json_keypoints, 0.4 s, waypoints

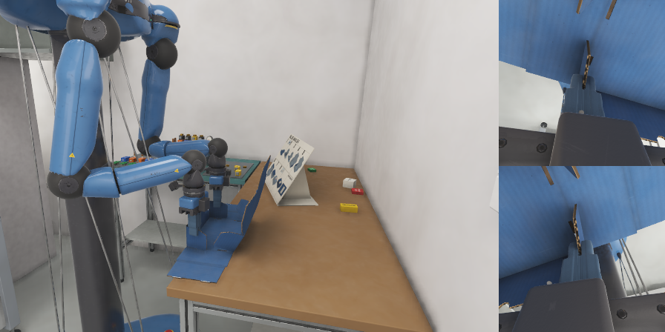R 279 -94 66, 0 0 -100, -29 -96 0, 2. L 305 145 64, 0 0 -100, 5 -100 0, 2. Base. Camera 512 -944 507, -8 96 -25, 100 9 3
{"right": {"points": [278.8, -94.7, 185.5, 281.8, -83.8, 65.5, 275.4, -104.7, 65.5]}, "left": {"points": [305.0, 144.4, 184.1, 305.5, 134.0, 64.1, 304.4, 155.9, 64.2]}, "base": [0.0, 0.0, 0.000]}

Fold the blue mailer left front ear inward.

{"right": {"points": [279.8, -85.1, 185.3, 279.5, -74.8, 65.3, 279.4, -94.8, 65.3]}, "left": {"points": [304.9, 135.5, 183.8, 302.1, 125.9, 63.8, 307.0, 145.3, 63.8]}, "base": [0.0, -0.2, 0.000]}
